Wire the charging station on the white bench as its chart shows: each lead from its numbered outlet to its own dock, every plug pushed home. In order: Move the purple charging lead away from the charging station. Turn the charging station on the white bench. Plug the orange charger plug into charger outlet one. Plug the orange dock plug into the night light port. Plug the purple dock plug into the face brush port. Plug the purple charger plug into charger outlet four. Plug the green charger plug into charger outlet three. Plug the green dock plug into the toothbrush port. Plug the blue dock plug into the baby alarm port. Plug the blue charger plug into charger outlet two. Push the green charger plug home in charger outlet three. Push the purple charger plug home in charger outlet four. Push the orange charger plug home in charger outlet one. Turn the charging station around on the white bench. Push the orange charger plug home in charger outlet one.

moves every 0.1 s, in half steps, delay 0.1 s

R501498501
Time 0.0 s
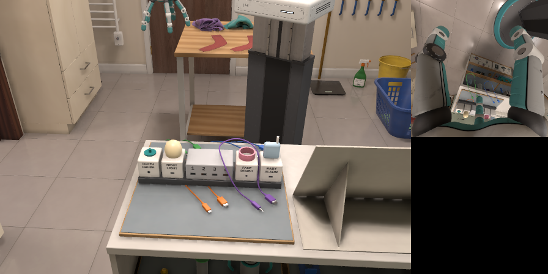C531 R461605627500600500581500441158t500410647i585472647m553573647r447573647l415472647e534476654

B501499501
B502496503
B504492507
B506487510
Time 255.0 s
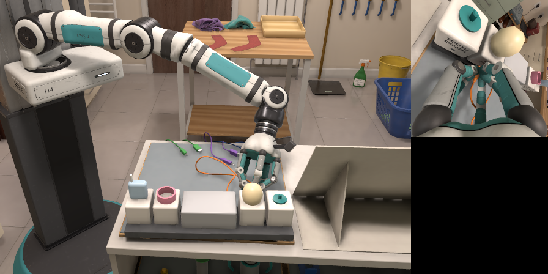C531 R529661444473566429407503538005t500490643i508496642m505507642r497513645l488491645e455585520

hold
R493500496
hold
hold
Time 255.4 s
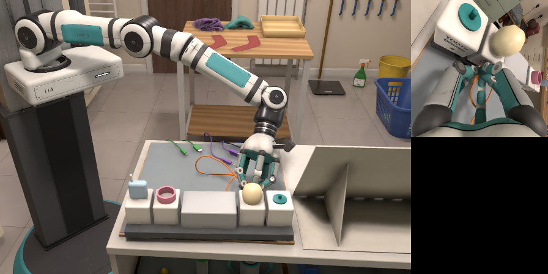C531 R529661444473566429407503537005t500490643i508496642m505507642r497513645l488491645e455584520

hold
R494498494498496499500
R494498494498492499500
R492496493500492500500
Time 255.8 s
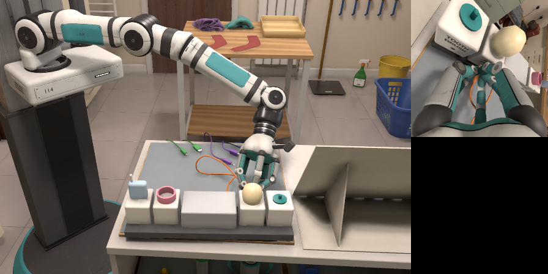C531 R529661444475565429407503536005t500490643i508496642m505507642r497513645l488491645e455583520

R492498493500492500500
R495498492
hold
hold
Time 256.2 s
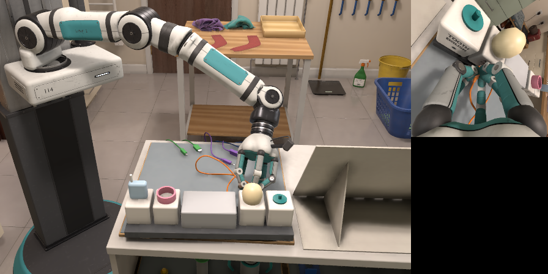C531 R529661443478566428405503531005t500490643i508496642m505507642r497513645l488491645e454578520

R495498492499498506500
R495498492499498509500
R495500492499500502500
R492498493498500492500
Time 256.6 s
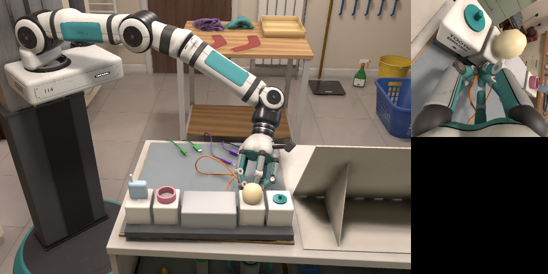C531 R529661443477565428405500531005t500490643i508496642m505507642r497513645l488491645e454581520

R491496492498500487500
R491496492500500488500
R493498491500500496500
R493498491500500504500
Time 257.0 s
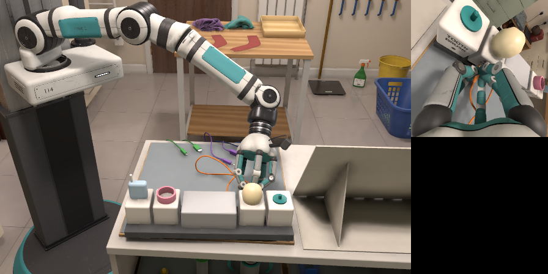C531 R529661443482566428405507531005t500490643i508496642m505507642r497513645l488491645e453575520

hold
hold
hold
R494500490t500513492i481507486m488485487r512475481l523514482
